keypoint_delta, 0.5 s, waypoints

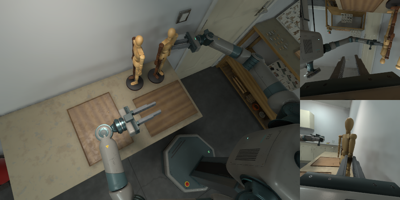R 242 718 633, -94 0 -34, -34 1 94, 19. L 125 676 214, 88 -2 47, -45 22 86, 39. Base. Camera 1028, 13 93 35, 99 -14 0

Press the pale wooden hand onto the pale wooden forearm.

R501502500498501503501501495 L500500500 B500500500
